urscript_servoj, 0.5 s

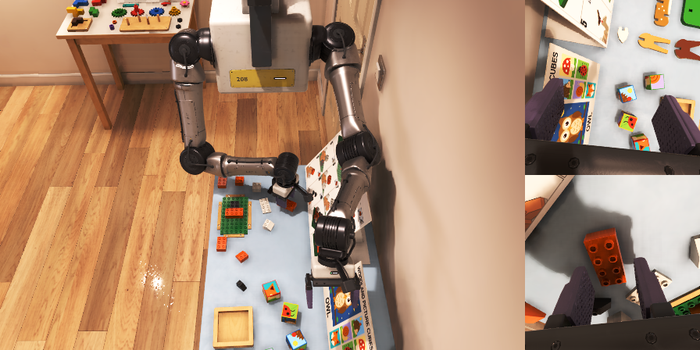R joints 24 4 -70 101 25 -105 18, 303 75 48, 0 0 -100, 84 -54 0, 44. L joints 68 9 -40 50 28 -74 24, 794 163 307, 57 0 -82, 0 -100 0, 94. Torso joints 396. Base. Camera 1211 20 1285, -64 -2 -77, 0 100 -2
servoj([0.4261, 0.0761, -1.2249, 1.7666, 0.4361, -1.8256, 0.3084]) # right
rq_move(135) # right
servoj([1.1813, 0.1509, -0.6971, 0.8645, 0.4861, -1.2883, 0.4104]) # left
rq_move(0) # left
set_torso([0.396])
set_base([0.000, 0.000, 0.0000])

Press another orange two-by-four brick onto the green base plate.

servoj([0.4366, 0.0618, -1.2409, 1.7370, 0.4439, -1.8079, 0.2697]) # right
